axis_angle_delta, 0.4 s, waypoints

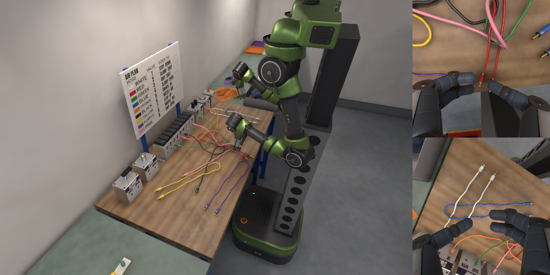R 359 -277 201, -15 -10 -98, -58 82 1, 26, tips 0 -22 129, 12 21 130, -12 21 130. L 240 87 81, -1 -2 -100, -22 -98 3, 20, tips 0 19 130, 12 -18 131, -12 -18 131. Base. Camera -28 1096 969, 34 -71 -62, -91 -41 -3

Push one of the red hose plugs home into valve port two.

right position: 0.0 0.0 0.0; thumb: 0.0 0.0 0.0; index: 0.0 0.0 0.0; middle: 0.0 0.0 0.0
left position: -2.1 0.1 -3.7; rotation: 0.77 -0.19 -0.62 7.6; gripper: 1.4; thumb: 0.0 -0.4 -0.2; index: 0.0 0.3 -0.1; middle: 0.0 0.4 -0.1
base: 0.0 0.0 0.0
